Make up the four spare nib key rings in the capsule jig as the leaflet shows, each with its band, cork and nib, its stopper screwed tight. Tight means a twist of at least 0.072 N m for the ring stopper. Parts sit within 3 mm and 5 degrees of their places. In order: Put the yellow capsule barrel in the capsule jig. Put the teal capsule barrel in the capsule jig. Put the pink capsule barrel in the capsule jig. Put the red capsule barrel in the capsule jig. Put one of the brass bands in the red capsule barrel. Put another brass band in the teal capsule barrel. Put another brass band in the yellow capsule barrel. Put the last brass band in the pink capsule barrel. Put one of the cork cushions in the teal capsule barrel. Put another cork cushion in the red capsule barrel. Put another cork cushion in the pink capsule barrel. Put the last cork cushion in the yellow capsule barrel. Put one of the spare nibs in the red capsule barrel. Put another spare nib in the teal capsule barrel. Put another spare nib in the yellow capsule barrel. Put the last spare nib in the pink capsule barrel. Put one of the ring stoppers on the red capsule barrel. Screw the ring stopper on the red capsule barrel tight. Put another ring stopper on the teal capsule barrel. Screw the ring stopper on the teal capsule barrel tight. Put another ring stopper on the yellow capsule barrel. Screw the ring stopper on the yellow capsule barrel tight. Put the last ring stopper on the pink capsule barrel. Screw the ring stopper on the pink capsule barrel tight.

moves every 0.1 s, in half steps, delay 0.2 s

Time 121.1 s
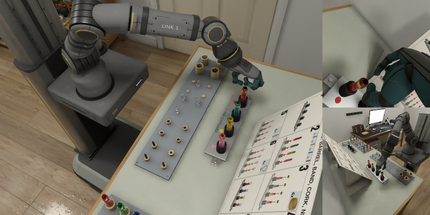C554 R542671384500600500587500450011t515522591i516554592m505536559e441608400

R377494441
R377502441
R393508446
R406512455
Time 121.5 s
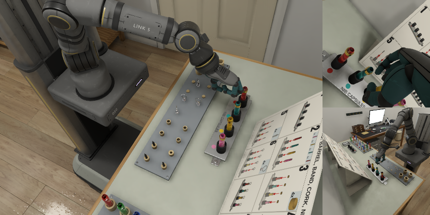C554 R524668376501600500587500450010t515523591i515556592m505536562e426601406

R416516462
R408518459
R394516453
R383514445
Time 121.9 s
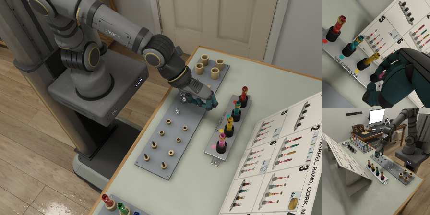C554 R507670368500600500587500451010t515524591i514556592m505536562e417597415

R379520442
R385534444
R395548447
R422552461
